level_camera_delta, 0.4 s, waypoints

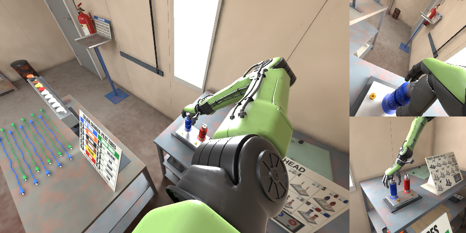R 88 661 530, 1 100 0, -61 1 79, 61, tips 15 9 124, 24 84 125, 6 85 126, -10 40 66. Base. Head -52 50. Camera 1633, 0 77 64, 100 0 0

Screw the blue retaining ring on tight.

R501497499506451498501t500500500i500500500m500500500r500500499 B500500500
